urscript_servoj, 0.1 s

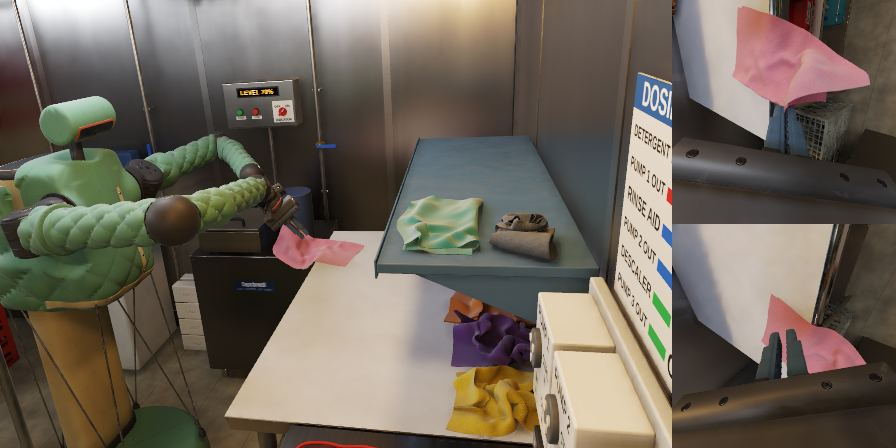R joints 100 15 -98 114 -122 73 -7, 690 199 1021, 56 25 -79, -72 -32 -62, 8. L joints 53 93 -57 145 55 -58 -37, 564 390 999, 65 -12 -75, -74 13 -66, 2. Torso joints 627. Base. Camera 1305 -1334 1646, -29 89 -34, 96 28 -8
servoj([1.7498, 0.2690, -1.7177, 1.9967, -2.1287, 1.2726, -0.1206]) # right
rq_move(237) # right
servoj([0.9257, 1.6160, -0.9876, 2.5259, 0.9683, -1.0080, -0.6453]) # left
rq_move(250) # left
set_torso([0.627])
set_base([0.000, 0.000, 0.0000])

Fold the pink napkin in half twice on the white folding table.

servoj([1.7286, 0.2530, -1.7238, 1.9088, -2.1077, 1.2282, -0.2034]) # right
rq_move(234) # right
servoj([0.9257, 1.6171, -0.9876, 2.5256, 0.9700, -1.0067, -0.6466]) # left
rq_move(255) # left
set_base([0.000, 0.000, -0.0003])
